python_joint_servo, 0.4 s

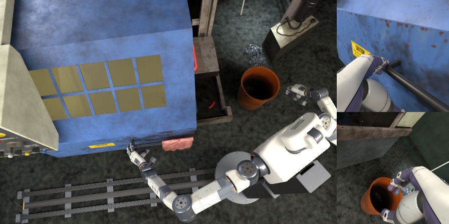R joints -50 28 44 126 59 -58 -18, 265 -463 941, -1 0 -100, 100 3 -1, 38, tips 15 21 125, 23 73 125, 6 73 125, -10 40 66, -22 39 60. L joints 69 85 -109 78 -117 -20 -103, 554 583 1014, 57 -48 -67, -78 -57 -26, 96, tips 15 12 123, 20 -104 124, 4 -106 125, -13 -107 122, -28 -104 102. Torso joints 830. Base. Camera 160 566 2565, 29 -16 -94, -57 -82 -4
right.servo_j([-0.870, 0.482, 0.776, 2.197, 1.036, -1.019, -0.316])
right.gripper.move(0.038)
right.move_thumb(0.015, 0.021, 0.125)
right.move_index(0.023, 0.073, 0.125)
right.move_middle(0.006, 0.073, 0.125)
right.move_ring(-0.010, 0.040, 0.066)
right.move_little(-0.022, 0.039, 0.060)
left.servo_j([1.212, 1.484, -1.905, 1.357, -2.035, -0.348, -1.797])
left.gripper.move(0.096)
left.move_thumb(0.015, 0.012, 0.123)
left.move_index(0.020, -0.104, 0.124)
left.move_middle(0.004, -0.106, 0.125)
left.move_ring(-0.013, -0.107, 0.122)
left.move_little(-0.028, -0.104, 0.102)
torso.move(0.830)
base.move(0.000, 0.000, 0.000)

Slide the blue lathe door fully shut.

right.servo_j([-0.873, 0.481, 0.781, 2.192, 1.046, -1.016, -0.325])
right.move_middle(0.006, 0.074, 0.125)
right.move_ring(-0.010, 0.040, 0.065)
right.move_little(-0.021, 0.039, 0.060)
left.servo_j([1.207, 1.490, -1.900, 1.380, -2.014, -0.348, -1.838])
left.gripper.move(0.087)
left.move_index(0.023, -0.091, 0.128)
base.move(-0.008, -0.015, 0.001)
